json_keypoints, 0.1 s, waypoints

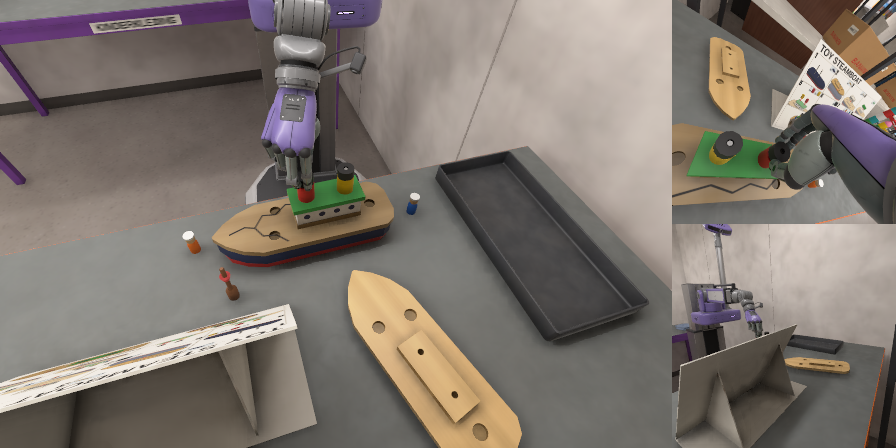R 678 -55 169, -1 0 -100, 95 -30 -1, 22, tips 16 30 122, 24 67 123, 6 66 122, -8 28 66, -17 31 57. Base. Camera 1102 -79 574, -61 11 -79, 17 99 1
{"arm": {"points": [679.2, -55.2, 289.5, 657.7, -49.0, 169.8, 697.3, -61.6, 169.2], "thumb": [15.6, 29.6, 122.0], "index": [24.0, 66.7, 122.7], "middle": [5.8, 65.6, 122.4], "ring": [-8.1, 28.5, 65.7], "little": [-16.7, 31.1, 56.9]}, "base": [0.0, 0.0, 0.000]}

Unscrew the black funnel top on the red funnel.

{"arm": {"points": [679.6, -55.7, 289.3, 665.5, -58.2, 169.4, 691.9, -52.9, 169.2], "thumb": [15.6, 43.0, 118.0], "index": [23.0, 59.5, 121.4], "middle": [5.8, 61.3, 121.5], "ring": [-8.1, 28.4, 63.5], "little": [-16.2, 31.3, 57.6]}, "base": [0.4, -0.3, 0.000]}
